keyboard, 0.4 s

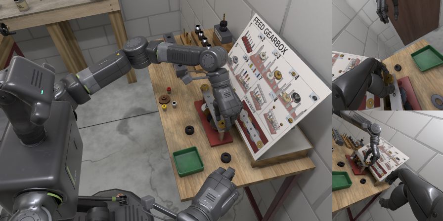R 76 616 272, 32 86 39, 55 -50 67, 51, tips 15 14 124, 23 79 126, 6 79 125, -10 40 66, -21 39 59. L 124 673 526, -1 100 0, -38 -1 92, 22, tips 16 -22 124, 16 -73 126, 7 -44 68, -10 -41 60, -22 -40 55. Base. Camera 782, -8 74 66, 99 10 0

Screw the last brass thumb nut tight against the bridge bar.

R> a1 L> s1 q38 index -1 1 -1 middle 0 1 4 ring 0 0 1 little 0 0 1
